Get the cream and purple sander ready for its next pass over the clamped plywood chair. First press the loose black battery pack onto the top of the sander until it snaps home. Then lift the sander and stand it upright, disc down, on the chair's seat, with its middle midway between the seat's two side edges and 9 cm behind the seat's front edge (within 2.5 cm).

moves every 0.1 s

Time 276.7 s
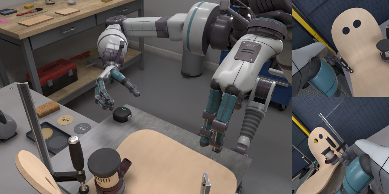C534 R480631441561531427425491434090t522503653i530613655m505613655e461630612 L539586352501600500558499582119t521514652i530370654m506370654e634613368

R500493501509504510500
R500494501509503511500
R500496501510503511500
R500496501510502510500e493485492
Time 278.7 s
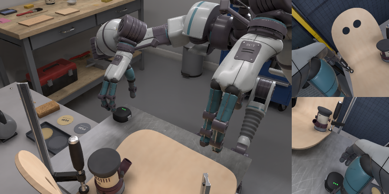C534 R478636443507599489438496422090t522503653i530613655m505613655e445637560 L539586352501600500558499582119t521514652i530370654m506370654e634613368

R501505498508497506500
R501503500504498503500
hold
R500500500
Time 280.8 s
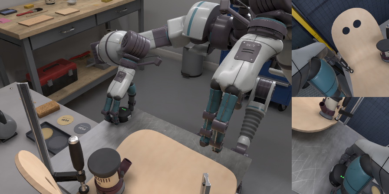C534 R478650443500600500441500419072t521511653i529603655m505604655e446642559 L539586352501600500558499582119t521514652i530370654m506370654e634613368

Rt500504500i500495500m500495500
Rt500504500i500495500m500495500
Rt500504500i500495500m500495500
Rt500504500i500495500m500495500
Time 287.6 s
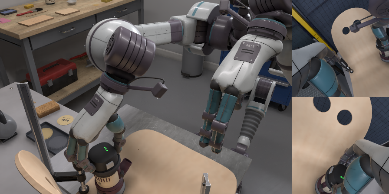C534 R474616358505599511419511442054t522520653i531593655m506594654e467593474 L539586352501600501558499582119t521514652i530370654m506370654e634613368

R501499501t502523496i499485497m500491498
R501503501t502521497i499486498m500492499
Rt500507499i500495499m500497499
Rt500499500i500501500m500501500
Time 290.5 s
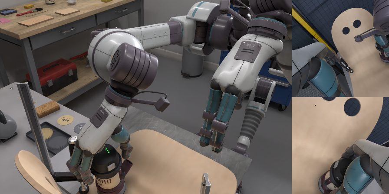C534 R476625359505599511419511442083t522506653i530610655m506609655e466598476 L539586352501600500558499582119t521514652i530370654m506370654e634613368

Rt500504500i500496500m500495500
Rt500504500i500496500m500495500
Rt500504500i500496500m500495500
Rt500504500i500496500m500495500
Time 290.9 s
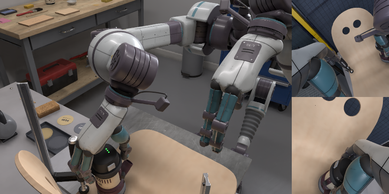C534 R476625359505599511419511442074t522510653i530606655m506603655e466598476 L539586352501600500558499582119t521514652i530370654m506370654e634613368

Rt500504500i500496500m500495500
Rt500504500i500495500m500499500
Rt500499500i500495500
Rt500510500i500494500m500496499
Rt501521498i500488499m500492498
Rt502531496i500482498m500489498
Rm500489498
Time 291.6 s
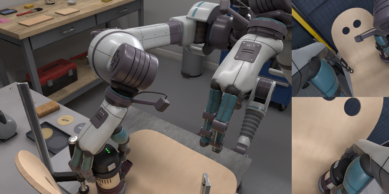C534 R476625359505599512419511442065t522515653i530601655m506600654e466598476 L539586352501600500558499582119t521514652i530370654m506370654e634613368

Rt502530495i499480498m500486498
Ri499480497
hold
Rt501530495
hold
hold
R500498500
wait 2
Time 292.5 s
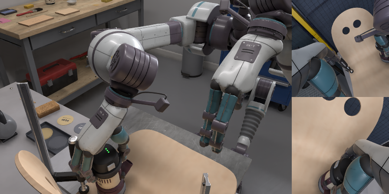C534 R475625359505599512419511442064t522515653i530600654m505599655e466598476 L539586352501600500558499582119t521514652i530370654m506370654e634613368

R501492500 L505500497e508497499
R501485500 L510500494e517494498
R502474501 L517499489e525491498
R505467502499499500500 L522498486e533488498
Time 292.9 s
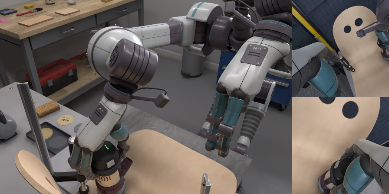C534 R476621359505599512419511442064t522515653i530600654m505599655e466596475 L542587349501600501558499582119t521514652i530370654m506370654e640611367

R513462505499497500500 L528498482e542484500
R523468509500495500500 L532499479e549483502
R534477512499492500500 L534498478e551480504
R540492515499491499500 L533501479e541488504
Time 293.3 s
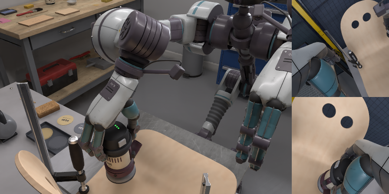C534 R482610361504599511422510438064t522515653i530600654m505599655e466590476 L553586341501600500558499582119t521514652i530370654m506370654e659604368

R540496515499491499500 L527500481e530496504
R540496515500490499500 L521500484e520501503
R542495515500490499500 L516499490
R542496516500490499500 L511499494
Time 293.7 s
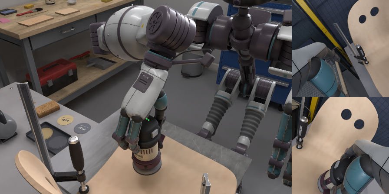C534 R501609368503600509433509426064t522515653i530600654m505599655e465592478 L564587334501600501558499582119t521514652i530370654m506370654e669603369

R539495514499491499500 L505498497
R535498513499492499500e500501500
R527505510500494499500e500505499
R518512507501496499500e499507500
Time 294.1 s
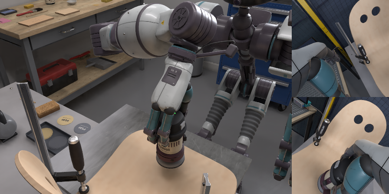C534 R516610373502600508442508419064t522515653i530600654m505599655e465593477 L566586333501600501558499582119t521514652i530370654m506370654e669603369

R509514503501498499500e498509501
R503509501e498505502
R500504500 L501500501
hold
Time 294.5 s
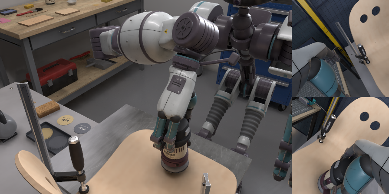C534 R518615374503600509444509418064t522515653i530600654m505599655e465596477 L565586333501600501558499582119t521514652i530370654m506370654e669603369

Rt500530495i500482498m501487497
hold
hold
R500500501
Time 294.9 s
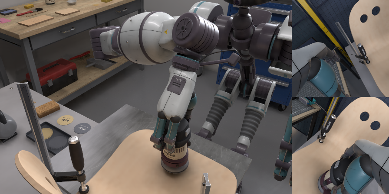C534 R518615374503600509444509418064t521515653i530600655m506600655e465596477 L566586333501600501558499582119t521514652i530370654m506370654e670603369

R499503501500499500500
R499505500
R499504500
R500503500
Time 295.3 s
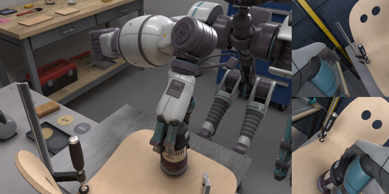C534 R518618374503600509445509417064t521515653i530600655m506600655e464598478 L566586333501600501558499582119t521514652i530370654m506370654e670603369

R501502501
R501500501
R500499501501500500500
hold
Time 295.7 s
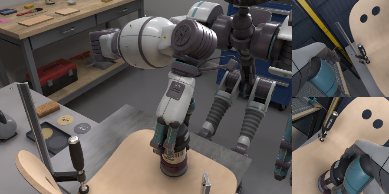C534 R518619374503600509445509417064t521515653i530600655m506600655e464599478 L566586333501600501558499582119t521514652i530370654m506370654e670603369

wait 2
R500501501t500515498i499491499m500493498
Rt499500500i500499500m500499500
Rt500499500i500501500m500501500
hold
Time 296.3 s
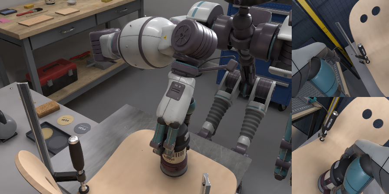C534 R518619374503600509445509417068t521513653i530601655m506601655e464599478 L566586333501600501558499582119t521514652i530370654m506370654e670603369

Rt500501500i500501500m500501500
Rt500499500i500501500m500501500
Rt500496500i500505500m500505500
Rt500492500i500509500m500510500
Rt500490500i500511500m500511500
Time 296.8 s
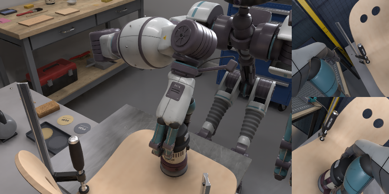C534 R518619374503600509445510417080t521508653i530608655m506608655e464599478 L566586333501600501558499582119t521514652i530370654m506370654e670603369

Rt500492500m500509500
hold
hold
R500497500t500498500i499502500m500502499
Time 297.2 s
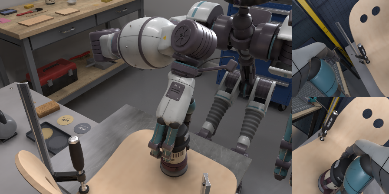C534 R518619374503600509445510417092t521502653i530614655m506615655e464599478 L566586333501600501558499582119t521514652i530370654m506370654e670603369

R500492499t500495500i499506500m500505499
R500484499t500494500i500507500m500506500
R499477498i500505500 L500500500
R498469498m500502500e504481498
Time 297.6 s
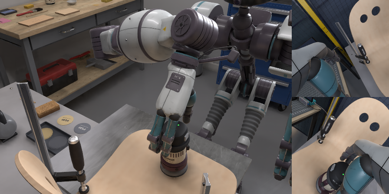C534 R518612374503600509445510417105t521496653i530621655m506620655e465596477 L566586333501600501558499582119t521514652i530370654m506370654e669603369

R498463499e505473499
R495458505e501462509 Le500500500
R490458515e496464517
R486462524e491468525
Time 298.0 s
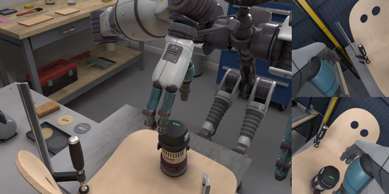C534 R515595377503600509445510417105t521495653i530621655m506621654e465582480 L566586333501600501558499582119t521514652i530370654m506370654e669603369

R485471528e488472531 L499500501
R486477526e489479528
R488483523e491488522
R491486517e493495515
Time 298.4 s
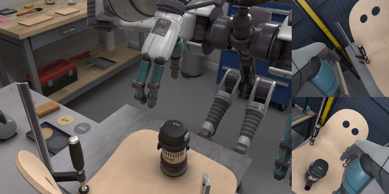C534 R509586388503600509445509417105t521495653i530621655m506621654e461573491 L566586333501600501558499582119t521514652i530370654m506370654e669603369

R494491512e496497509 L501500500
R497494506
R499498502
hold
